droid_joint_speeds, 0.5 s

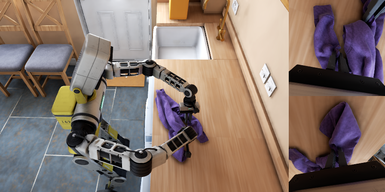R joints 100 24 -117 73 -55 65 -74, 514 -90 923, -11 29 -95, -93 -36 0, 10. L joints 83 17 -86 58 96 -76 -46, 573 53 924, 2 -31 -95, -100 -8 0, 10. Torso joints 417. Base. Camera 387 -644 1998, -6 64 -77, 100 4 -4

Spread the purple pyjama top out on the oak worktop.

[0.04, 0.01, 0.01, 0.02, 0.01, 0.03, 0.02, 0.95, 0.03, 0.01, 0.01, 0.04, 0.01, -0.03, 0.03, 0.96, 0.000, 0.000, 0.000, 0.000]
